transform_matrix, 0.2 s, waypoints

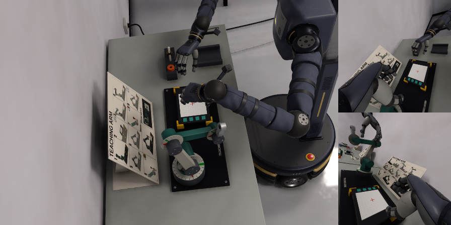R 524 71 150, 13 58 -81, 67 55 50, 52, tips 15 13 124, 21 80 126, 4 80 125, -12 81 122, -28 82 109. L 498 360 314, -10 -16 -98, -77 64 -3, 55, tips 15 -12 124, 21 -82 126, 4 -82 125, -12 -82 122, -27 -84 109. Base. Camera 521 1337 1625, 6 -58 -81, -99 6 -12
right matrix: -0.734 0.668 0.125 0.524 0.600 0.551 0.580 0.071 0.318 0.501 -0.805 0.150; gripper: 0.052; thumb: 0.015 0.013 0.124; index: 0.021 0.080 0.126; middle: 0.004 0.080 0.125; ring: -0.012 0.081 0.122; little: -0.028 0.082 0.109
left matrix: -0.632 -0.769 -0.100 0.498 -0.752 0.639 -0.163 0.360 0.189 -0.028 -0.982 0.314; gripper: 0.055; thumb: 0.015 -0.012 0.124; index: 0.021 -0.082 0.126; middle: 0.004 -0.082 0.125; ring: -0.012 -0.082 0.122; little: -0.027 -0.084 0.109
base: 0.000 0.000 0.000

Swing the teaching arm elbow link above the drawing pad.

right matrix: -0.828 0.551 0.105 0.523 0.484 0.608 0.629 0.076 0.283 0.572 -0.770 0.160; thumb: 0.016 0.013 0.124; index: 0.022 0.081 0.125; ring: -0.012 0.080 0.122; little: -0.027 0.083 0.109
left matrix: -0.728 -0.678 -0.101 0.501 -0.666 0.734 -0.132 0.385 0.164 -0.029 -0.986 0.330; thumb: 0.016 -0.011 0.124
